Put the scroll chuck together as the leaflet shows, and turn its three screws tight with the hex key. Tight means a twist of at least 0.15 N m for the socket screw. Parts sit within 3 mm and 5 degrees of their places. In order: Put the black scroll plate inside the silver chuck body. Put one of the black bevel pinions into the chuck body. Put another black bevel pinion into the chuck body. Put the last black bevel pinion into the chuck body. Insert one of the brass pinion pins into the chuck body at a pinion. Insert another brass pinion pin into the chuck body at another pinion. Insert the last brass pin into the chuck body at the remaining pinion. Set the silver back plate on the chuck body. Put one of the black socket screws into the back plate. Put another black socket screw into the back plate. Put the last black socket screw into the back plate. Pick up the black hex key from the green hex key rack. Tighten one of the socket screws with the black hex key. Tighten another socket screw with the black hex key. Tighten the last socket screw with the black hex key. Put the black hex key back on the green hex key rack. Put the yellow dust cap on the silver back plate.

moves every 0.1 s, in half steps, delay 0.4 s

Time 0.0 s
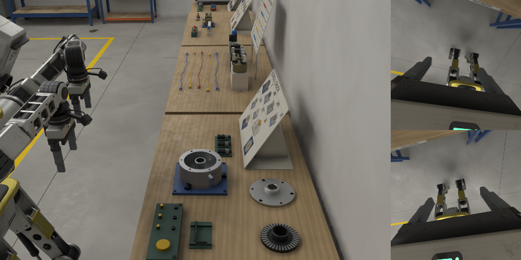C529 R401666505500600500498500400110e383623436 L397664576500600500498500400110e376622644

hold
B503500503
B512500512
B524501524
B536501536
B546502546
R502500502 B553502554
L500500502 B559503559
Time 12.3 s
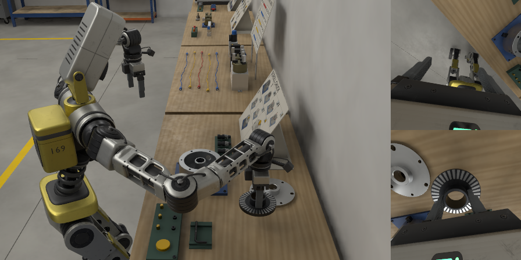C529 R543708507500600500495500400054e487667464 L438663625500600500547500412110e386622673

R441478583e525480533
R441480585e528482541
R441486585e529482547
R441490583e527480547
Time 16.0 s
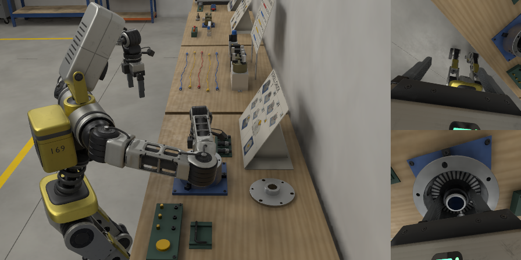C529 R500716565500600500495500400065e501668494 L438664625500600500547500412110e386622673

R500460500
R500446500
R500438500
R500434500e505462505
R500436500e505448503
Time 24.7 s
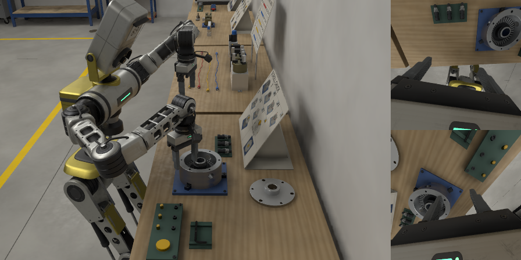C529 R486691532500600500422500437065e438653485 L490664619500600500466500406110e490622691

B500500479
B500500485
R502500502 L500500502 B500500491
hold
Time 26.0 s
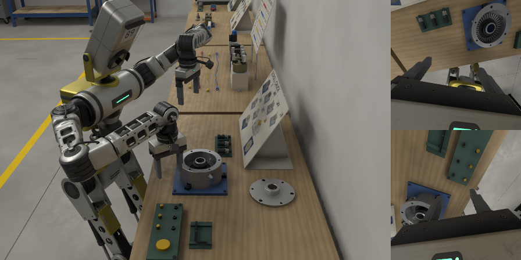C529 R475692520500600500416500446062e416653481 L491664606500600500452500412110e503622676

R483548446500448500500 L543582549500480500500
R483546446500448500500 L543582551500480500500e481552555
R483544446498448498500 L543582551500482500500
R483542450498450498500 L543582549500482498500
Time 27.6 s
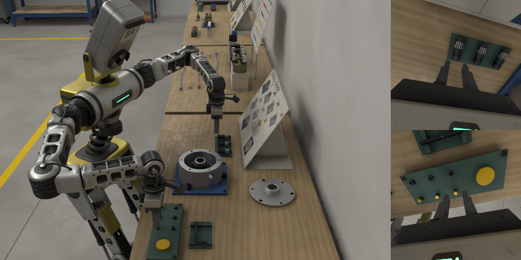C529 R465717492500600500495500400031e395663476 L519719640499600500496500400029e491653705

R502500500
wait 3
L500522500
L500542502
L500542502
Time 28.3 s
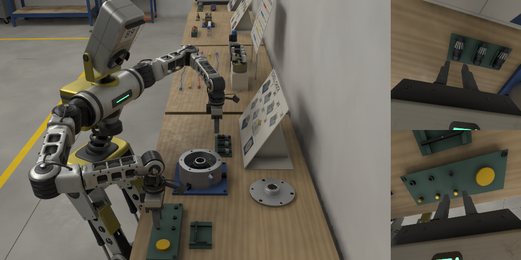C529 R466717492500600500495500400031e395663476 L519719640500600500496500400029e491653705

L500530500
R500500500 L500516500
L500506500500500498471
hold
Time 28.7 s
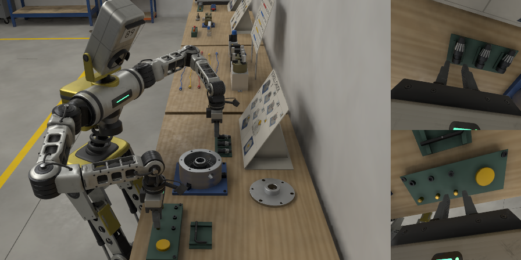C529 R466717492500600500495500400031e395663476 L519724640500600500496500400029e491654705

hold
hold
L500498500
L500492500
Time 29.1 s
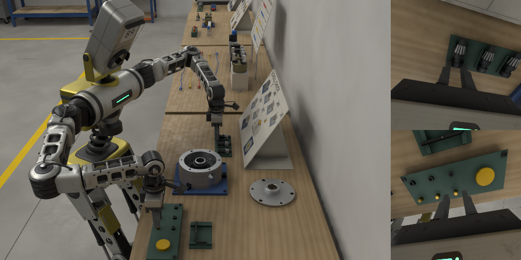C529 R466717492500600500495500400031e395663476 L519727640500600500496500400021e492655704

L500480498
L501458492
L499442480500494500500
L499444450500474500500e533468463
L499458421502454502500e556462440
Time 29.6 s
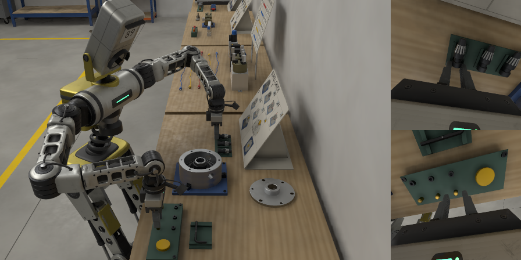C529 R466717492500600500495500400031e395663476 L519726640500600500496500400021e492655704

L501470405500444500500e562466421
L498478395500442500500e560468409
L498478393498440500500e553468400
L498478393498440500500
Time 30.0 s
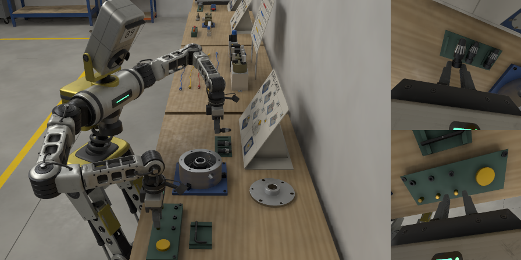C529 R466717492500600500495500400031e395663476 L519715632501600500509500400021e495651701

L498478393498440500500
L498480393500440500500
L497480391500442498500
L497482391498442498500e508480396
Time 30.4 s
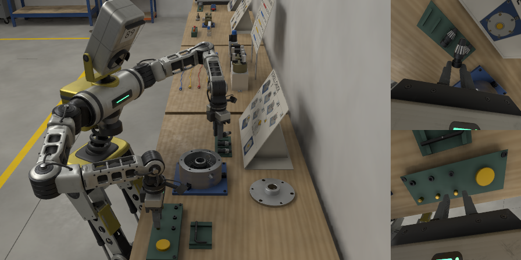C529 R466717492500600500495500400031e395663476 L519710609500600501552501414021e508643681

L500488393498440500500
L500492393500440500500
L499496391500440498500
L499498391500440498500
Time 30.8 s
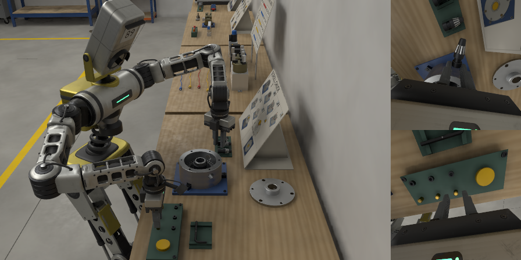C529 R466717492500600500495500400031e395663476 L519706585500600501584501446021e515639658

L500500393500440498500
L500500395498440498500
L499504405498446498500
L501510419500456500500
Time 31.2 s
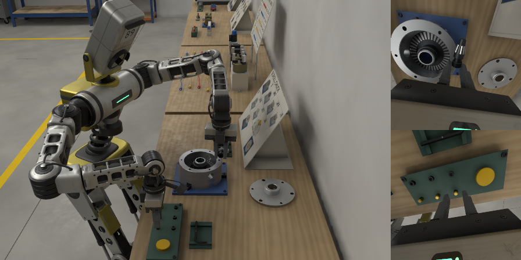C529 R466717492500600500495500400031e395663476 L519704560499600501599501489021e514637634

L502530441500466500500
L501550462500476498500
L498546488500486498500
L493532507
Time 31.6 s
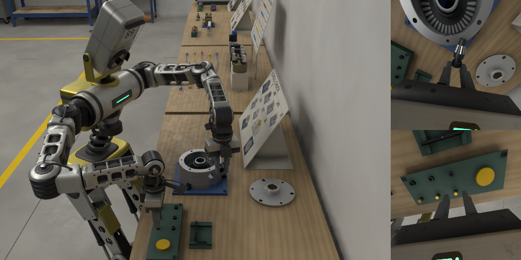C529 R466717492500600500495500400031e395663476 L519705538499600500595500531021e506641611

L495514511500498500500
L499504504
hold
hold
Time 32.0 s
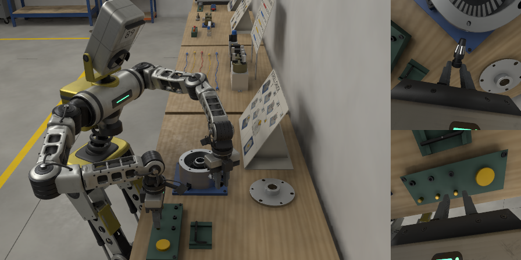C529 R466717492500600500495500400031e395663476 L518714531500600500589500546021e499648600

L495498511
L491498521
L488498530
L486500530500500500500
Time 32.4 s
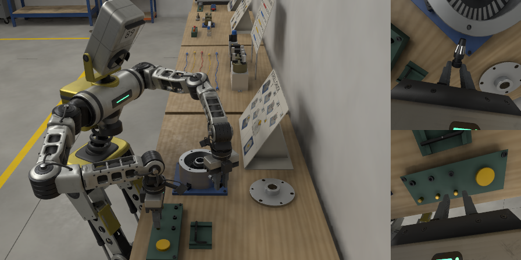C529 R466717492500600500495500400031e395663476 L517715532500600500589500546021e501649601

L486500530e516480530
L486500530
L485498526
L487498526
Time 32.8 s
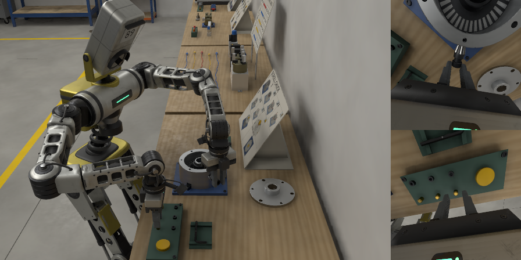C529 R466717492500600500495500400031e395663476 L515715537500600500589500546021e504647606

L489500522
L492500515
hold
L498498502
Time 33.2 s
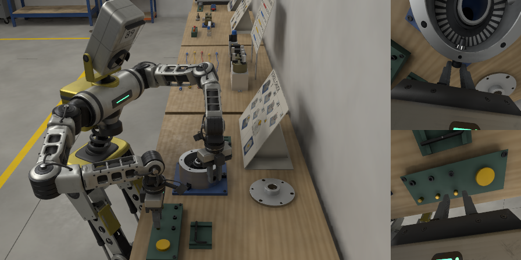C529 R466717492500600500495500400031e395663476 L512715543500600500589500546021e507643613

hold
hold
L498500502500500500510
hold
L500500500
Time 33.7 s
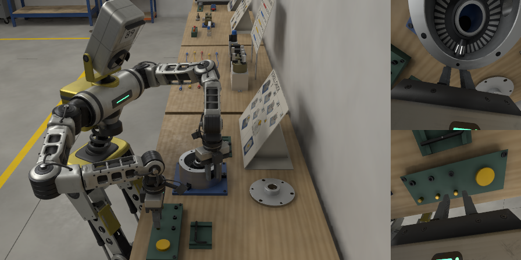C529 R466717492500600500495500400031e395663476 L511715546500600500589500546021e508642616

hold
hold
L503492495
L507482489
L506468485
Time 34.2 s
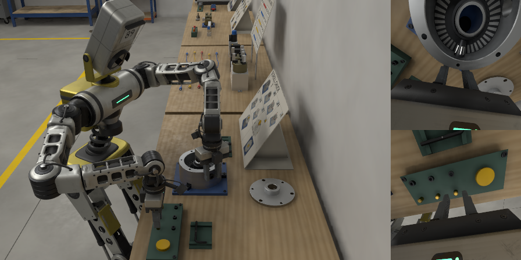C529 R466717492500600500495500400031e395663476 L510715546500600500589500546031e509642616

L506458487
L508464503500496500500
L507476525500490500500
L508488557500478500500
L509498584500466500500
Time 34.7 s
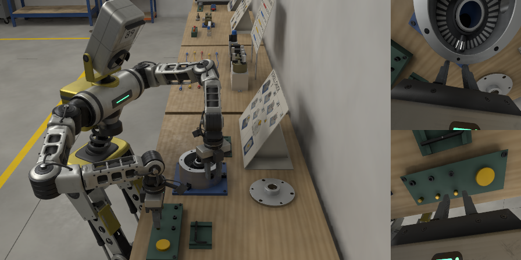C529 R466717492500600500495500400031e395663476 L512711544500600500589500546031e508640614

L509502596500464500500
L509504598500464500500
L510504600502464502500e510482591
L508504600500464502500e504484590
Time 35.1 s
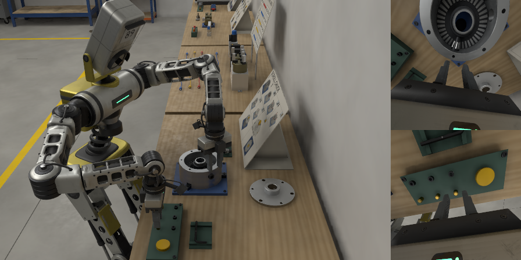C529 R466717492500600500495500400031e395663476 L513705550500600500584500554031e509636621

L507506598500464500500
L509510598502464500500
L509518598502466502500
L509524596500466502500
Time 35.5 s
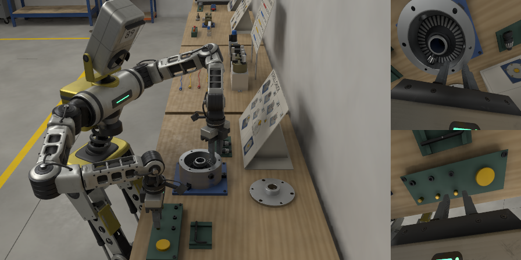C529 R466717492500600500495500400031e395663476 L515706571500600500566500575031e513632641

L509528594500466500500
L508530592502466500500e479536586
L506530590502468500500e473544586
L508530588502470500500e467550585
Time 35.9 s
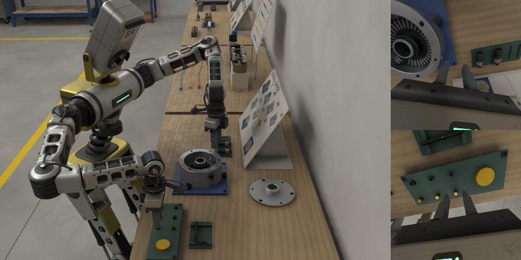C529 R466717492500600500495500400031e395663476 L516708593500600500543500590031e512632662

L507524568500476500500e469540567
L504516546500482500500
L501506522
hold
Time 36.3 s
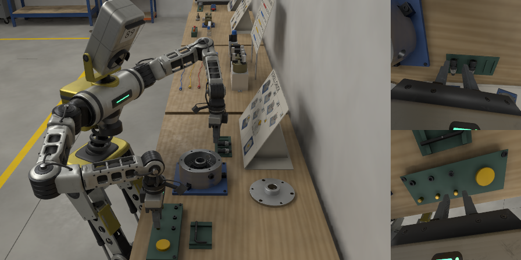C529 R466717492500600500495500400031e395663476 L518715614500600499518500598031e507640683

hold
hold
L500500500
L500504500
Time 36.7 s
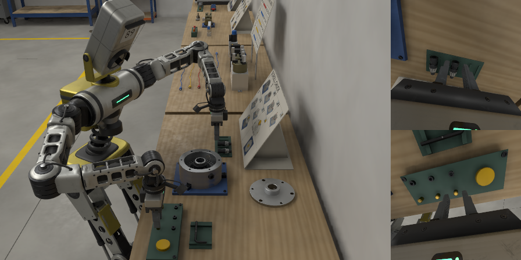C529 R466717492500600500495500400031e395663476 L519718625500600499504501600031e501646693

L500522500
L500540500
L502542500
L502532500e505520495
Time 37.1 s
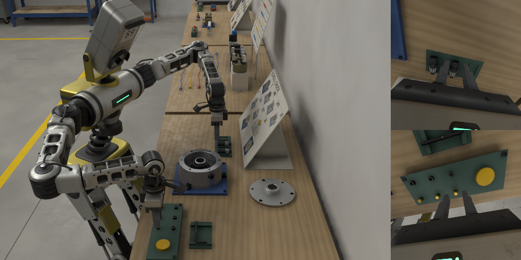C529 R466717492500600500495500400031e395663476 L519718625500600500505500600031e501646693

L500516500500502500500e502516500
hold
L500500500500500500500
L500500500500500500469
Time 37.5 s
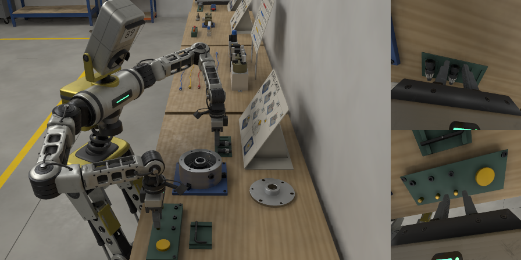C529 R466717492500600500495500400031e395663476 L519726625500600500505500600031e503647692

hold
hold
hold
L500498500
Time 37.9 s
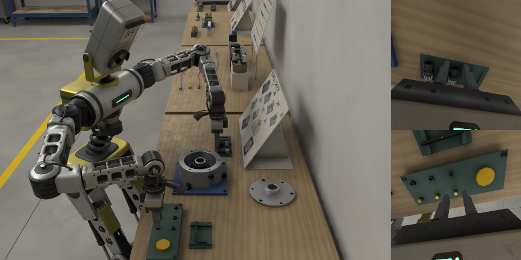C529 R466717492500600500495500400031e395663476 L519727625500600500505500600031e503649692

L500492500
L498482498
L493460495
L486442488
R500500500 L470444470
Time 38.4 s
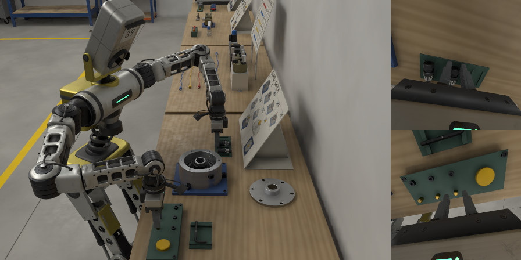C529 R466717492500600500495500400031e395663476 L519727625500600500505500600021e503649692

L451456452
L437468440
L430474433e531468431
L428478431e530462421
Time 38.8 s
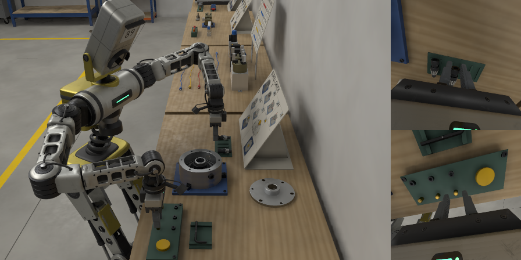C529 R466717492500600500495500400031e395663476 L516718623500600500505500600021e502648692

L426478431500498502500
L426476431
L428478431
L428482431
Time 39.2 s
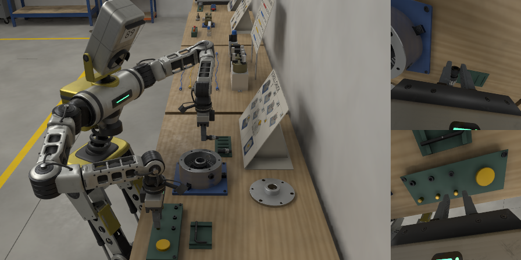C529 R466717492500600500495500400031e395663476 L503711609500600500505500600021e508642681

L428486431
L426492429
L426498429e483482389
L431504435
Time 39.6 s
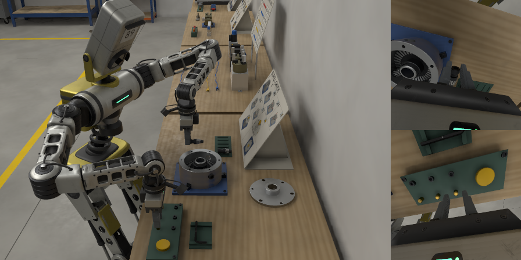C529 R466717492500600500495500400031e395663476 L487706593500600501505499600021e513635661

L440510442
L453532454
L469550466
L491544479
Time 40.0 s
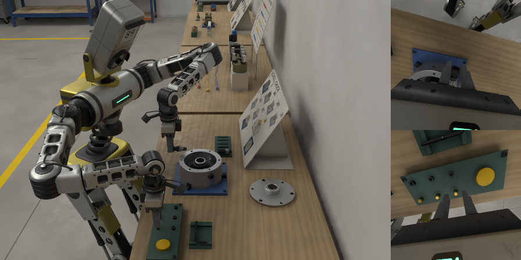C529 R466717492500600500495500400031e395663476 L472705580500600501505499600021e512631636

L509526489
L512512496
hold
hold
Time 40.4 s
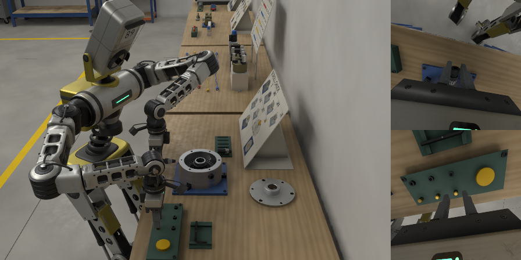C529 R466717492500600500495500400031e395663476 L461713568500600501505499600021e508633619

L500498500
L502498500
L512498498
L524498499
L530500500
L532500498
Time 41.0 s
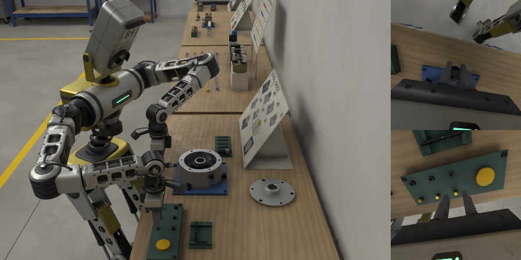C529 R466717492500600500495500400031e395663476 L463715567500600500505500600021e508636618

L532500498
L532500498500500498500
L530498500
L528498500
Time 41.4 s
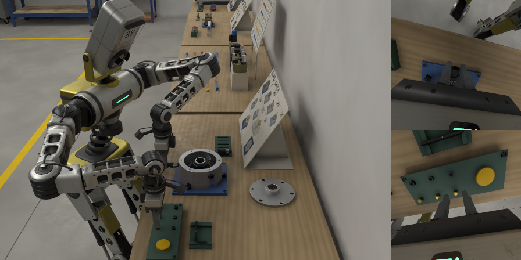C529 R466717492500600500495500400031e395663476 L467715567499600500505500600021e509636621

L524500499
L518500498
hold
hold
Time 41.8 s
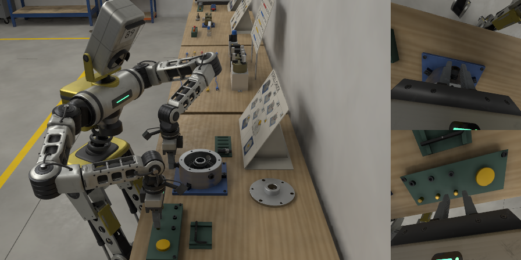C529 R466717492500600500495500400031e395663476 L474715567500600500505500600021e511637625

L502500500500500500510
hold
hold
hold
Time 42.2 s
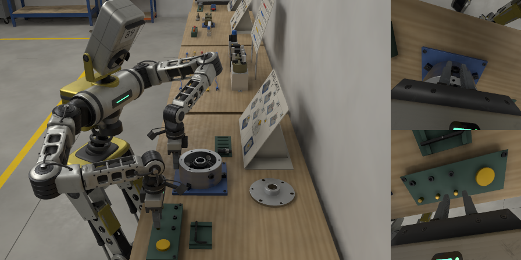C529 R466717492500600500495500400031e395663476 L478715567500600500505500600021e512637626

L498498500
L494492501
L488484502
L484468502
L484458502
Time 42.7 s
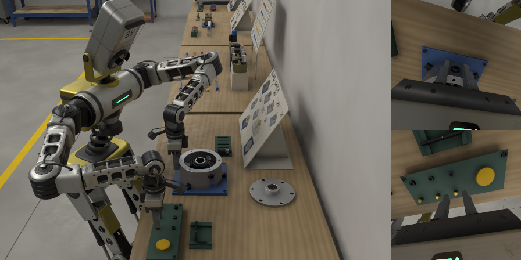C529 R466717492500600500495500400031e395663476 L478715567500600500505500600031e512637626

L498464512
L518476526
L542488545
L563498560e515500583
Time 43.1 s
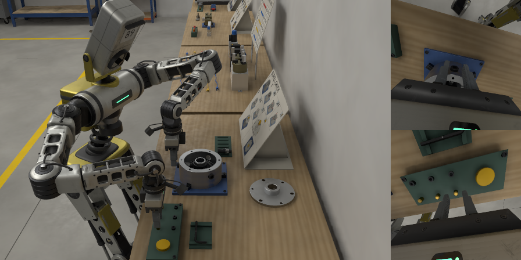C529 R466717492500600500495500400031e395663476 L476711567500600500505500600031e511635626

L572504569e513504595
L572506569
L572510569
L572514569
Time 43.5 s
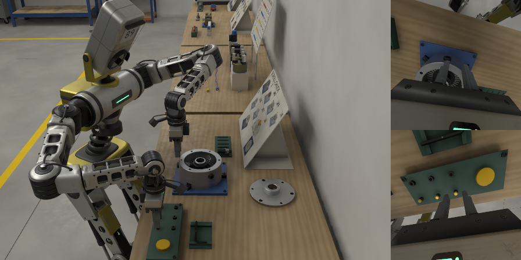C529 R466717492500600500495500400031e395663476 L481705574500600500505500600031e512632635

L570522567
L567532564
L565540562
L560540556e485520556
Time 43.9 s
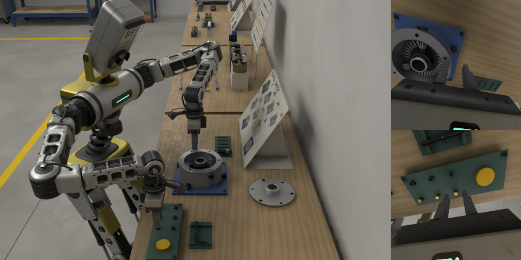C529 R466717492500600500495500400031e395663476 L497707590500600500505500600031e514635656

L546532544
L532522530
L516512514
hold
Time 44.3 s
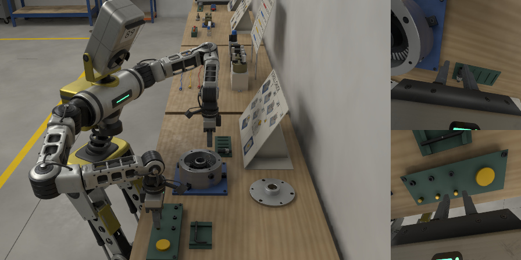C529 R466717492500600500495500400031e395663476 L512714604499600500505500600031e512642673

hold
hold
L500520500
L502542500
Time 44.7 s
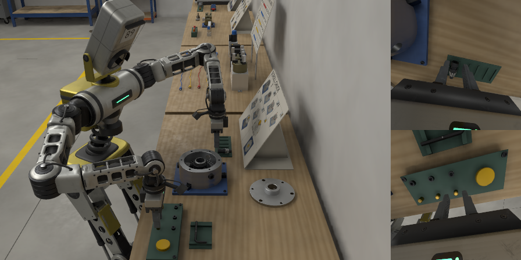C529 R466717492500600500495500400031e395663476 L518719610500600500505500600031e510644679

L502542500
L502532500
L500518500
L500506500500500500469
hold
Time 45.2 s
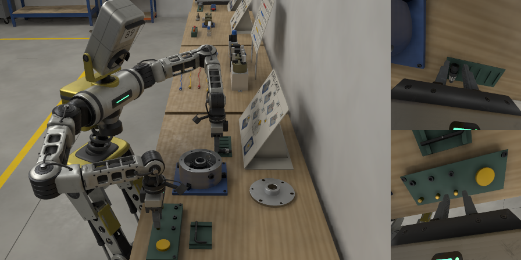C529 R466717492500600500495500400031e395663476 L518724610500600500505500600031e510646678

hold
hold
L500498500
L500492500
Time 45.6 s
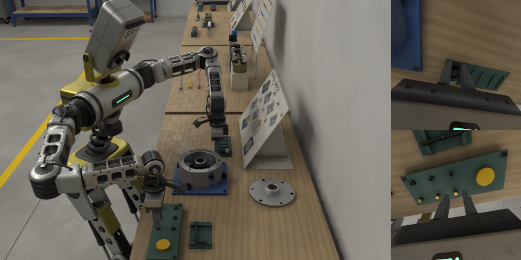C529 R466717492500600500495500400031e395663476 L518728610500600500505500600021e511648677

L500480500
L502460498500504498500
L503444494500512498500
L503454492500532500500e496476503
L501476494500552500500
L503488492500562500500
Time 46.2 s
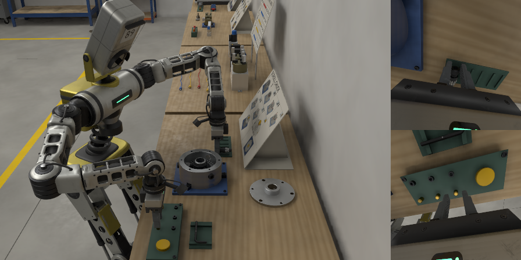C529 R466717492500600500495500400031e395663476 L518726610500600500505500600021e511647678

L505494491500564500500
L505496489500564500500
L505498489500566500500
L505498489500566500500
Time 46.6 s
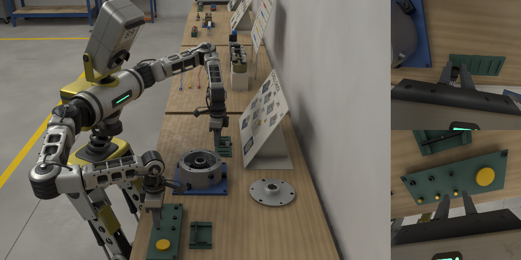C529 R466717492500600500495500400031e395663476 L519717609500600500528500596021e510643678

L504498487500564500500e504494487
L504498487500564498500e504494485
L505498489498564498500e503498490
L503498490500564500500
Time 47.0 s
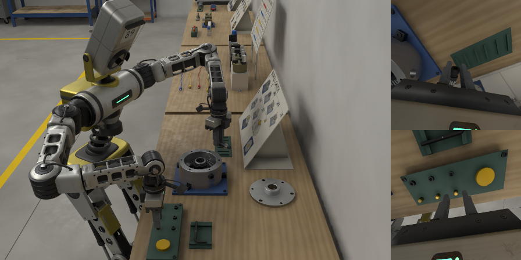C529 R466717492500600500495500400031e395663476 L519716606500600500571500571021e511644676

L503498490500564500500
L505498489500564500500
L505498489500564500500
L503498490500564500500
